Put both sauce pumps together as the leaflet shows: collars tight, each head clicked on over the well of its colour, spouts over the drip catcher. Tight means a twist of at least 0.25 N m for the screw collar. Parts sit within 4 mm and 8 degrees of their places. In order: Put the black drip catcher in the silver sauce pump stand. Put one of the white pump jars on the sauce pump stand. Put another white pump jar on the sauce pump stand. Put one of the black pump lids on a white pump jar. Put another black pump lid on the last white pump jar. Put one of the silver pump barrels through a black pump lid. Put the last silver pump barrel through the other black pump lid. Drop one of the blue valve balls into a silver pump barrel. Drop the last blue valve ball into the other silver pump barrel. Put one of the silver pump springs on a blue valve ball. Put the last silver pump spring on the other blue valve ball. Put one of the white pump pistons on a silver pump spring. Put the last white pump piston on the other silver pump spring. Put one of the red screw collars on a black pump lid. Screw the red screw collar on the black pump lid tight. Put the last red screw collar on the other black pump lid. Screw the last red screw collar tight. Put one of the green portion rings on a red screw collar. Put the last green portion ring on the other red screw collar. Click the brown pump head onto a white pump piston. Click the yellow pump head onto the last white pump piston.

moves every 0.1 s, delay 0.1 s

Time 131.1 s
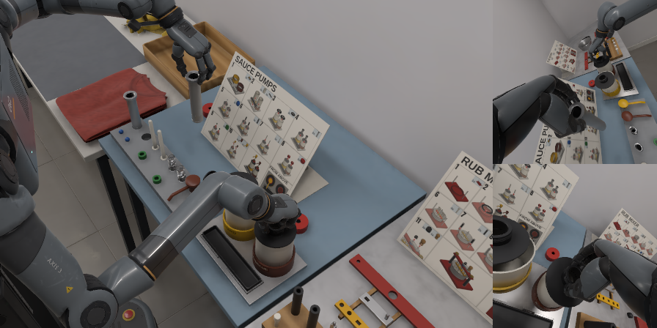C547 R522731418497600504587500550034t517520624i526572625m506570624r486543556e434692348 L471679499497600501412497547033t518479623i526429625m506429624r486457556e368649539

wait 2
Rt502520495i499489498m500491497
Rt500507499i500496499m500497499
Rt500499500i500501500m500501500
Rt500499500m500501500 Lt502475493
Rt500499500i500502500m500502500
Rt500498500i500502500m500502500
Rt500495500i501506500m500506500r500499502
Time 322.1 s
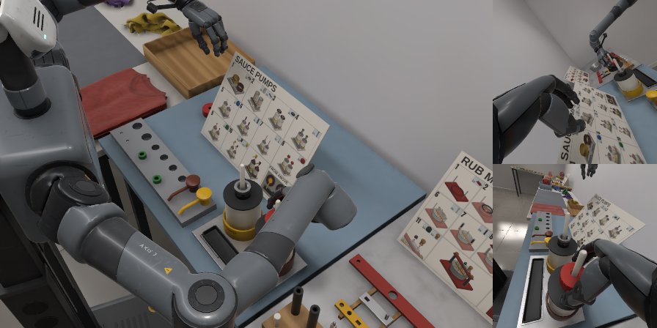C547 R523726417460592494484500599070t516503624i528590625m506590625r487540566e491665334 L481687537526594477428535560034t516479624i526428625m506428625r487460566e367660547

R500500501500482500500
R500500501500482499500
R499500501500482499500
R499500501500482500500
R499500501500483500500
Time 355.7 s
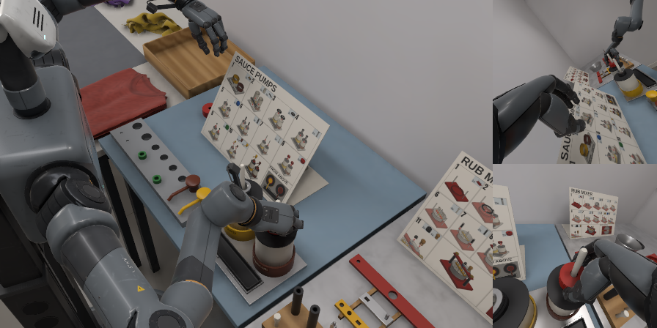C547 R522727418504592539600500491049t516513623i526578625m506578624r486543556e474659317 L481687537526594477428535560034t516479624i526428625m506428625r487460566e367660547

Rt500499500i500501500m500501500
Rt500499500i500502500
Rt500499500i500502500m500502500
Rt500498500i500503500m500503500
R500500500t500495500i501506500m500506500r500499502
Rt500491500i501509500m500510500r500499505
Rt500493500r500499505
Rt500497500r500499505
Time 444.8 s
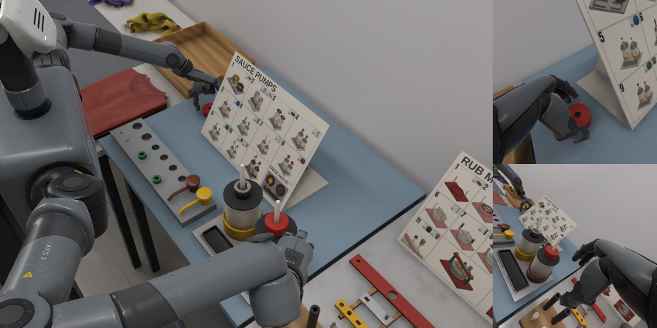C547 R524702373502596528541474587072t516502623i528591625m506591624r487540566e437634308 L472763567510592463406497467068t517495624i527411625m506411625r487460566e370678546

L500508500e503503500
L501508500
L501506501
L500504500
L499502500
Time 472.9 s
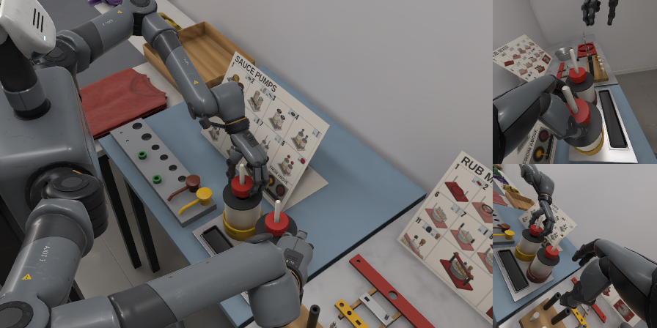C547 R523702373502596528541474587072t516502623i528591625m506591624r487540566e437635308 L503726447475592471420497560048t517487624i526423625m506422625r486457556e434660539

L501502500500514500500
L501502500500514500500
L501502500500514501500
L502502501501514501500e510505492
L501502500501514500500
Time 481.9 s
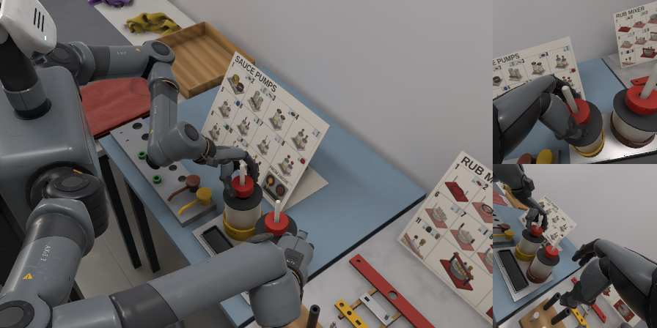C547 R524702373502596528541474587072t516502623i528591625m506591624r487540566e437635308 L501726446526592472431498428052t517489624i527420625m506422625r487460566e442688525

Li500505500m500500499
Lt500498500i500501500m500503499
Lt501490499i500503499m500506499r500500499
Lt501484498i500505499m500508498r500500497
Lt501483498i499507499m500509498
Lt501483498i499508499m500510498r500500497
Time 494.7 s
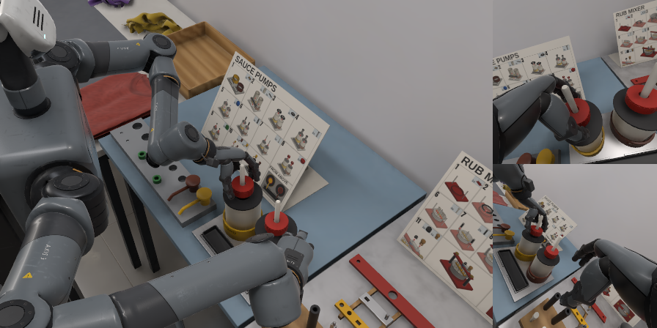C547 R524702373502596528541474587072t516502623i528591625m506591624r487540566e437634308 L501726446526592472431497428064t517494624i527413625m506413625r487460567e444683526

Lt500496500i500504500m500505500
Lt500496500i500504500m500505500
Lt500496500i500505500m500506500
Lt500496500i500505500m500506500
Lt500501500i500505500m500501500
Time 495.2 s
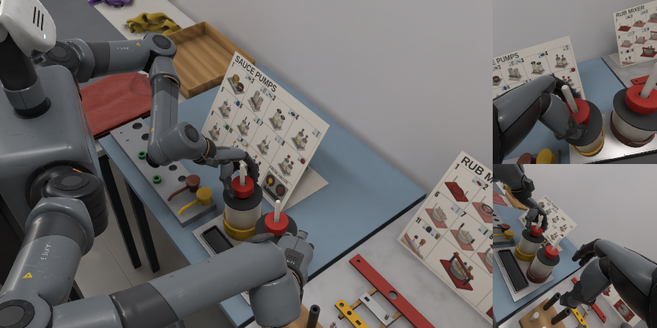C547 R524702373502596528541474587072t516502623i528591625m506591624r487540566e437634308 L501726446526592472431497428053t517489624i527419625m506420625r487460567e444683526

Li500501500m500500499
Lt500494500i500502500m500504499
Lt501487499i500504499m500507498r500500497
Lt501483498i499508499m500509498
Lr500500497
Lt501484498i499509499m500510498r500500497
L500499500500501500500r500500497
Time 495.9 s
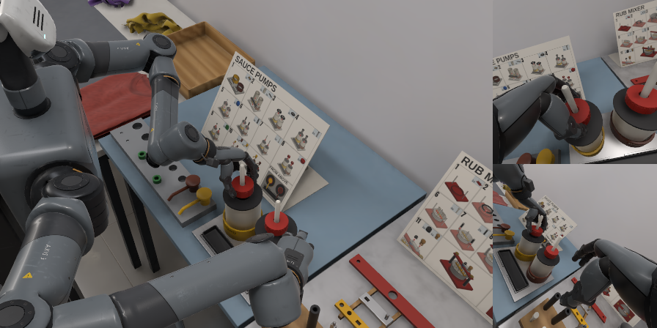C547 R524702373502596528541474587072t516502623i528591625m506591624r487540566e437634308 L501726446526592472431497428049t517487624i526422625m506422625r487459563e444683526

L500500500500504500500r500500497
L500500501500508500500r500500497
L500500502500511500500
L500500502500513500500t501483498r500499497e491490513
L500501501500513500500
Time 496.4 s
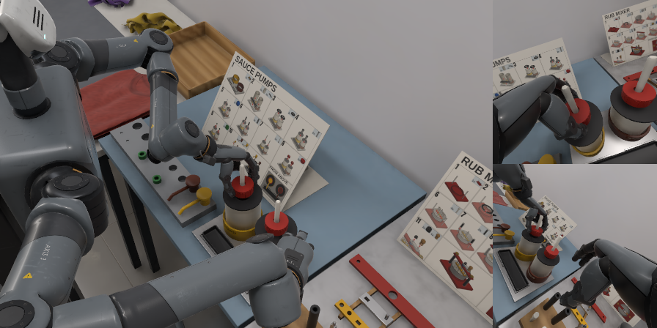C547 R524702373502596528541474587072t516502623i528591625m506591624r487540566e437634308 L501726446521593469421498439048t517488624i526423625m506423625r487459558e440680531

L500501501500513500500
L500500501500514500500r500499499
L501500501500514500500
L501501500499513500500
L501501500499513500500e492490509
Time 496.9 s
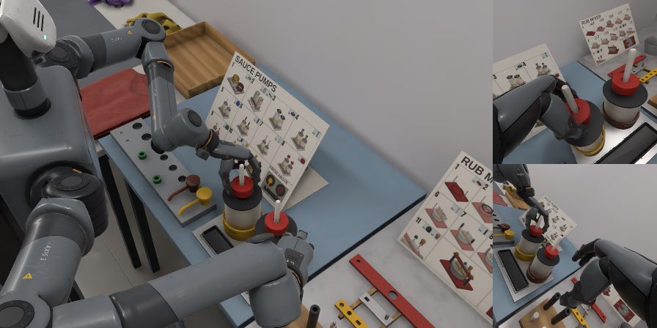C547 R524702373502596528541474587072t516502623i528591625m506591624r487540566e437635308 L501727447514593465409498459048t517488624i526423625m506423625r486458556e436677535

L501501501500513500500
L501500500500514500500
L501500500500514500500
L501501501500513500500
L501501501500513500500
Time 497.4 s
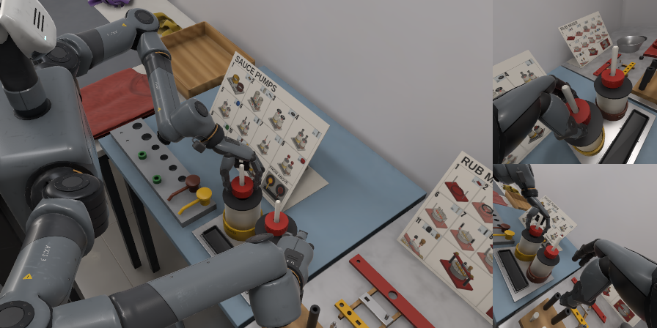C547 R524702373502596528541474587072t516502623i528591625m506591624r487540566e437635308 L502727447504593462401498485048t517488624i526423625m506423625r486458556e431671540

L501501500500513500500
L501501500499514500500
L501501500499514500500
L501501500500513500500e501485501
L501500500500513500500
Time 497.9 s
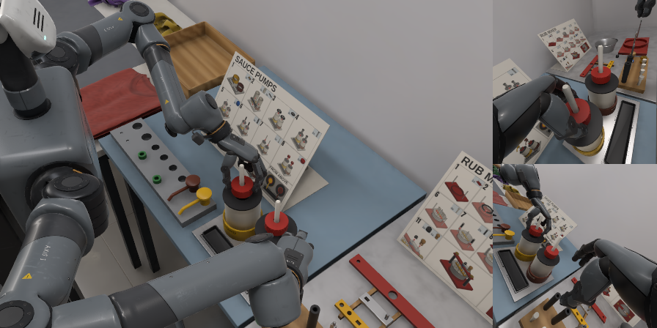C547 R523702373502596528541474587072t516502623i528591625m506591624r487540566e437635308 L502727447494592462401498510048t517488624i526423625m506423625r486458556e430666542

L501501500500513501500
L501501500500513501500
L501501500500514500500
L501501500500514500500
L500501500500513500500t499483498r500499500
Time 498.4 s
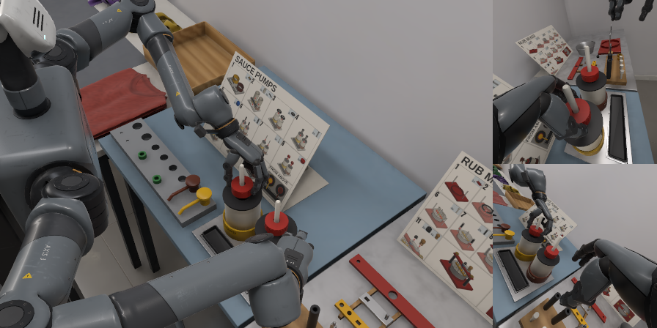C547 R523702373502596528541474587072t516502623i528591625m506591624r487540566e437635308 L502727447485592464405498532048t517488624i526423625m506423624r486458556e432659541

L501501500500513500500
L501501500500514500500
L501501500501514500500
L501501501501513500500
L501501501500513500500
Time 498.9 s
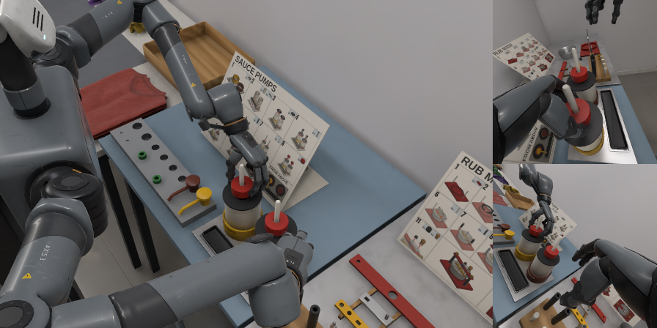C547 R523702373502596528541474587072t516502623i528591625m506591624r487540566e437635308 L503727447477592470418498557048t517488624i526423625m506423625r486457556e437648537

L501501500500514500500
L501501500500514500500
L501501500500513500500
L501501500501514500500
L501501500501514500500
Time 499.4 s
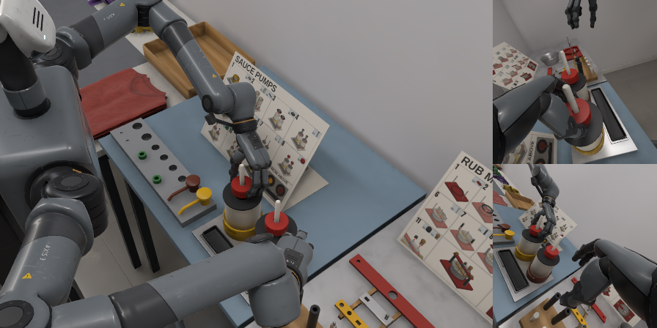C547 R523702373502596528541474587072t516502623i528591625m506591624r487540566e437635308 L503727447470593477434498575048t517487624i526423625m506423625r486457556e440652535

L501501500500514501500
L501500500500514501500
L501500500500514500500e509509493
L501501500500513500500
L501501500500513500500
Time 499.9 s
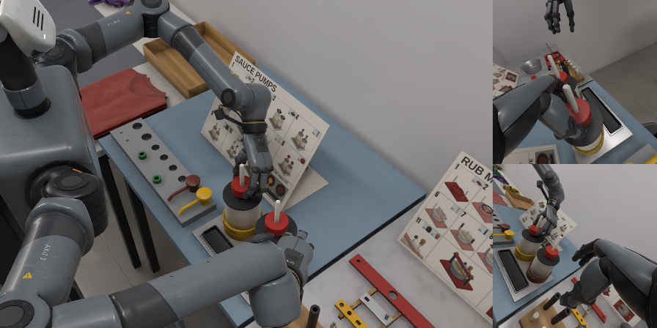C547 R524702373502596528541474588072t516502623i528591625m506591624r487540566e437634308 L503727447465592485455498589048t516488624i526423625m506423625r486457556e444658531

L501501500500514500500
L501501500500514500500
L501501500500513500500
L501501500500513500500
L500500500500513500500
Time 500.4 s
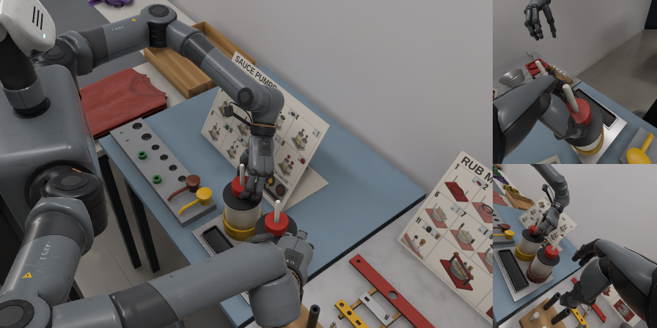C547 R523702373502596528541474587072t516502623i528591625m506591624r487540566e437634308 L504727447462592493476498597048t516487624i526423625m506423625r486457556e448662527

L501500500501514500500e510502487
Re499503500 L501501500501514500500
L501501500500513500500
L500501500500513500500e510501486
L501501500500512500500
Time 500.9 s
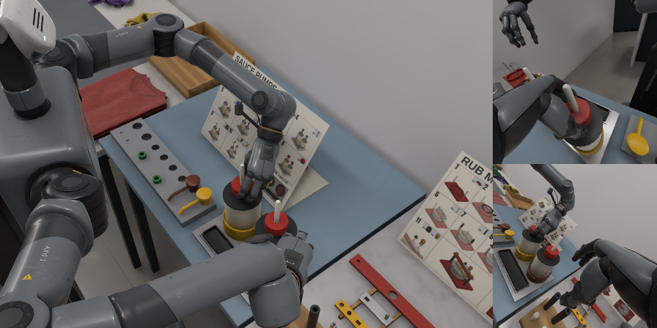C547 R523702373502596528541474587072t516502623i528591625m506591624r487540566e437635308 L504727447462592502501498600048t516487624i526423625m506423625r486457556e453665521

L501501500500510500500
L501501501500506500500
hold
hold
Lt501487499i500506500m500506499
Lt500496500i500502500m500502500
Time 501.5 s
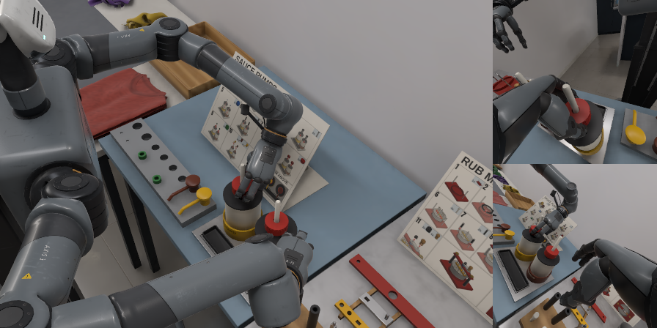C547 R523702373502596528541474587072t516502623i528591625m506591624r487540566e437635308 L504727446463592507513498599049t516488624i526422625m506423625r486457556e456665516

Lt500501500i500499500m500499500
Lt500502500m500499500
Lt500502500i500499500m500499500
Lt500503500i500498500m500498500
L500500500t500505500i501494500m500493500r500501502
Lt500508500i501489500m500487500r500501505
Lt500505500m500491500r500501505
Li500496500r500501505
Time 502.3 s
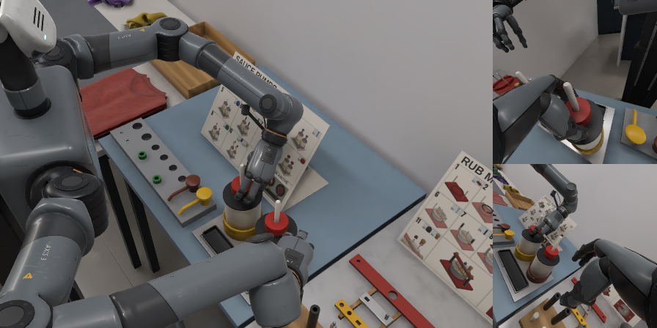C547 R524702373502596528541474588072t516502623i528591625m506591624r487540566e437635308 L504727447462592507513498599063t516494624i527414625m506414625r487458559e456665516

Lr500501505
Lr500501504
Lr500501503
hold
hold
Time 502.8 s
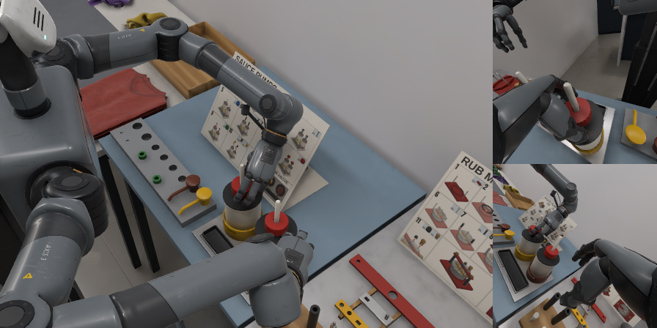C547 R524702373502596528541474587072t516502623i528591625m506591624r487540566e437635308 L504727447462592507513498599070t516497624i528410625m506410625r487459566e456665516

L500500501500496500500
L500500501500492500500
L499500501500487500500
L499500501500484500500
L499500502500482500500
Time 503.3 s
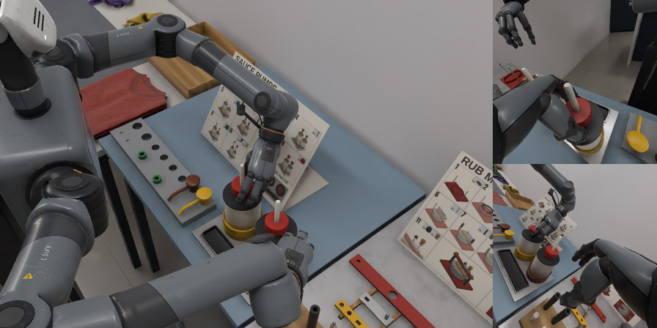C547 R524702373502596528541474587072t516502623i528591625m506591624r487540566e437635308 L504727447462592501495497600070t516497624i528410625m506410625r487460566e453664521

L500500502500482500500e487493517
Re499501500 L499499501500482500500
L499499501500482500500e487489516
L499500501500482500500
L500499501500482500500
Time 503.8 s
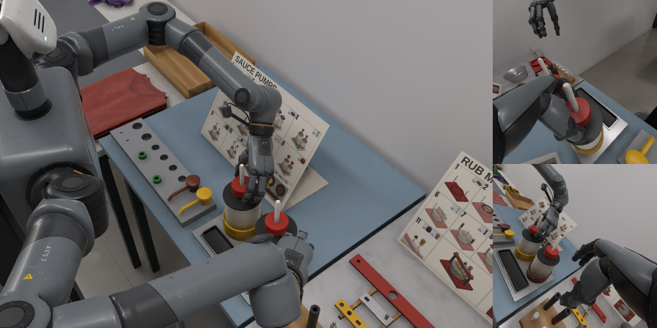C547 R524702373502596528541474587072t516502623i528591625m506591624r487540566e437635308 L504727447463592488462497593070t516497624i528410625m506410625r487460566e446660530

L499500501500481500500
L499500501500481499500
L499500501500482499500
L499500501500482500500e491480506
L499500501500482500500
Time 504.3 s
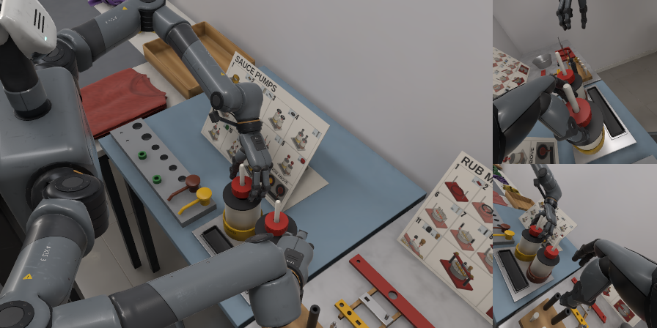C547 R524702373502596528541474588072t516502623i528591625m506591624r487540566e437635308 L503727447470592477433497574070t516497624i528410625m506410625r487460566e440652535

L499500502500482500500
L499501501500482500500
L498500501500481500500
L497499500499482500500
L498499500499482500500
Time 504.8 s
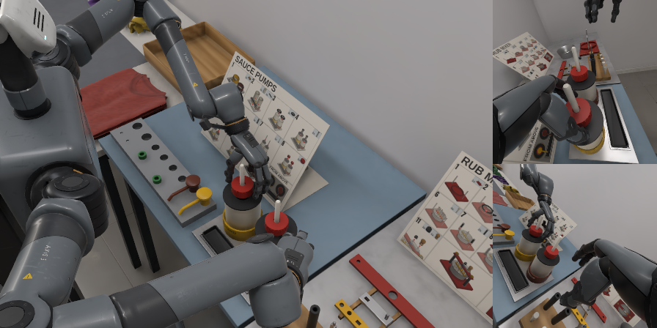C547 R524702373502596528541474587072t516502623i528591625m506591624r487540566e437635308 L502727447479592468412497548070t516497624i528410625m506410625r487460566e436646537

L499500500500481500500e489528512
L500500501500481499500
L500500500500481499500
L499501500500481500500
L499500499500482500500
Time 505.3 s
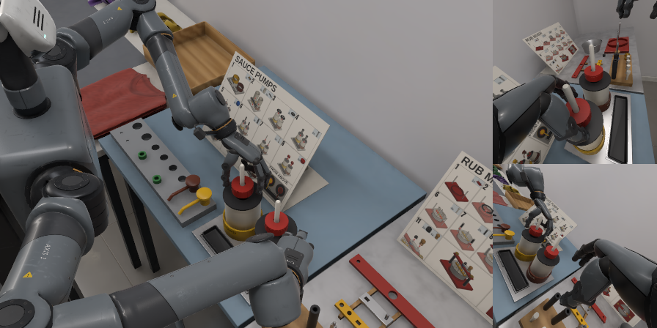C547 R524702373502596528541474587072t516502623i528591625m506591624r487540566e437634308 L502727447492593463401497515070t516497624i528410625m506410625r487460566e432659541

L499500499500482500500
L499500500500482500500
L499500500500482500500e505511496
L498500500500482499500
L498500500500482499500
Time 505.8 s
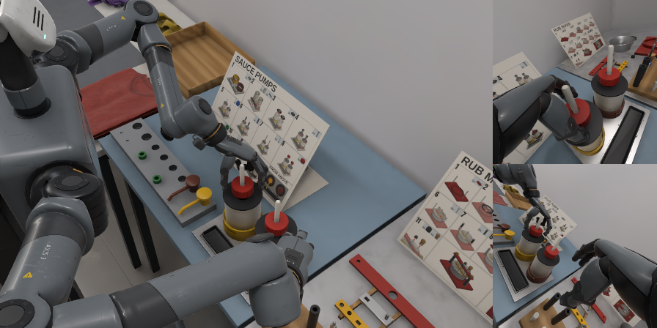C547 R524702373502596528541474588072t516502623i528591625m506591624r487540566e437634308 L502727447503592462401497485070t516497624i528410625m506410625r487460566e433666540

L498500499500482500500
L499500499500482500500e514508488
L499500499500482500500
L499500499500482500500
L499500499501482500500
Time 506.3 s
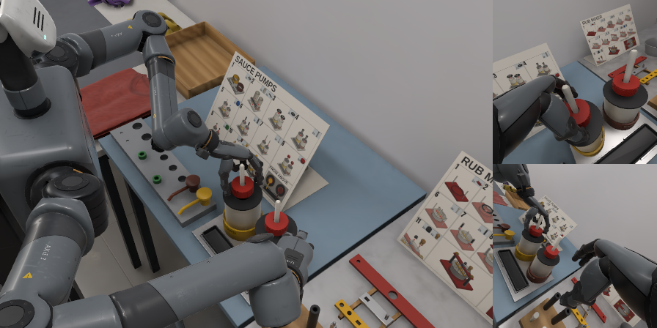C547 R524702373502596528541474587072t516502623i528591625m506591624r487540566e437635308 L501726447517592465414497450070t516496624i528410625m506410625r487460566e439673534

L499501499501482500500
L499501499500485500500e513507486
L500500500500488500500
L500500500500491501500
L500500499500495501500
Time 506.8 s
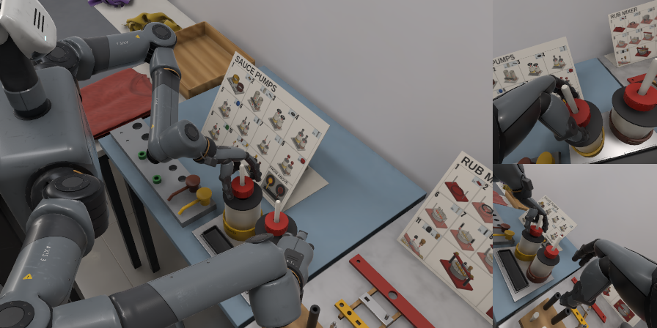C547 R524702373502596528541474587072t516502623i528591625m506591624r487540566e437635308 L501727446525592471429497429070t516497624i528410625m506410625r487460566e445677527

L499500500501498500500
hold
L500500500500500500500
hold
Lt501498500i500501500m500503500
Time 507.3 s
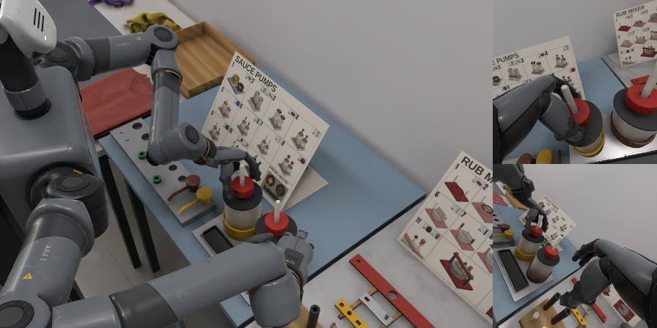C547 R524702373502596528541474587072t516502623i528591625m506591624r487540566e437635308 L501727446526592472431498428070t516497624i528410625m506410625r487460566e446677527

Lt501496500i500503500m500505500
hold
Lt500496500i500503500m500505500
Lt500496500i500503500m500505500
Lt500496500i500504500m500505500
